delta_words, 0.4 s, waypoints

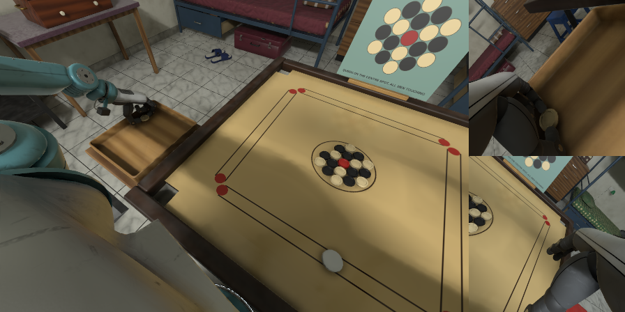R 398 273 51, 0 100 0, 67 0 74, 96, tips 15 -12 123, 21 106 124, 4 106 125. L -320 478 511, 0 100 0, -68 0 -74, 15, tips 17 -26 106, 17 -66 108, 6 -45 65. Camera 1144, 0 81 59, 100 0 0

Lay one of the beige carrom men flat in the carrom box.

R right 0 L right 1 down 2 tipaway 0 close 4t500498499i501504499m500500500
